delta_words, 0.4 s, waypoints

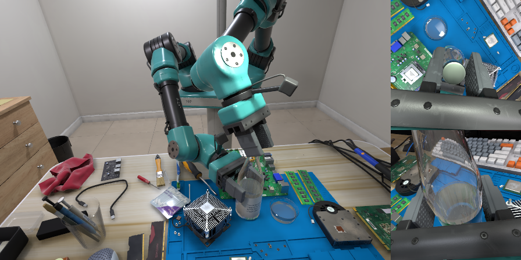R 114 366 362, 59 9 -81, -81 0 -59, 61. L 120 245 355, 37 85 -38, -72 1 -69, 30. Camera 1205, -2 49 87, 100 5 0

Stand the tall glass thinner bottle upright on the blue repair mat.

R right 0 tipaway 0 close 10 L left 3 down 3 near 2 cw 26 close 30
